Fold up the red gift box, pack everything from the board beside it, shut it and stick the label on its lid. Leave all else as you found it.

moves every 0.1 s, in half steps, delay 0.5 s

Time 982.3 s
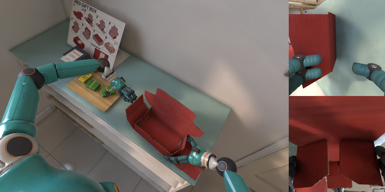C556 R550700313442563551434500425126t500423644i512571646m488576644e590648210 L493690368563561452458578546046t500532630i512469631m488469631e393641358

Rt500506503i500490503m500501500
Rt500507503i500488504m500499501
Rt500509504i500486504m500496502 L507508492501500498500
Ri500485504 L519520479499500496500
Rt500509503 L530528468501500492500
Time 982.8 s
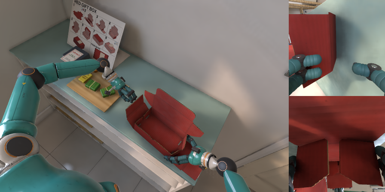C556 R550700313442563551434500425126t500423644i512572646m488579643e590648210 L493690368563562452458578546046t500532630i512469631m488469631e393641358

Ri500485504 L535524463503500490500
Rt500508503i500487504m500501500 L538512460503500490500
Rt500507503i500490503m500502499 L547502454505502491500e516506503
Rt500511504i500492502 L552492450509502492500m500498501
Rt500517507i500490503m500496502 L557486449513502492500m500496502
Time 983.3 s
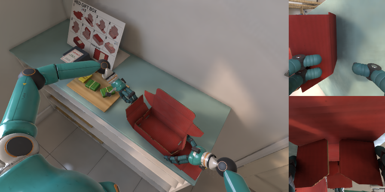C556 R550700313442563551434500425126t500423645i512571646m488577644e590648210 L495691366564560452459579546046t500532630i512469631m488469631e394642358

Rt500523509i500487503m500492503 L560486446516502490500i500497502
Rt500526510i500483504m500489505 L562488447520502492500m500494503
Rt500522507i500479504m500489504 L537486472525496495500m500499500
Rt500524508i500476505m500488505 L518496485527492507500i500498502
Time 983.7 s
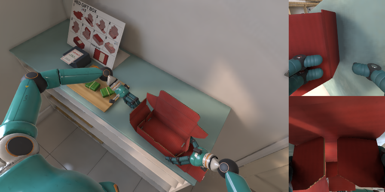C556 R552700312443564552433500426126t500420643i512571646m488578644e590647208 L501694361568556453465581546044t500532630i512470630m488471630e394646358

Rt500525508i500475505m500488505 L507504492529488514500m500501499e513432513
Rt500526508 L504506495529486516500
Rt500519507i500483504m500494503 L503508497529486516500i500498502
Rt500515505i500487503m500498501 L503508499529486514500
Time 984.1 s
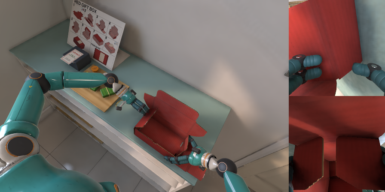C556 R551700313442563552433500426126t500421643i512572646m488579643e590648209 L511690351573552456474581553045t500532630i512470630m488469631e398647358

Rt500511504i500489503m500500501 L503510499529486514500
Rt500516506i500482504m500495502 L503512499528484511500
Rt500520507i500479505m500490504 L504512501528484511500
L504510501530482512500i500501501
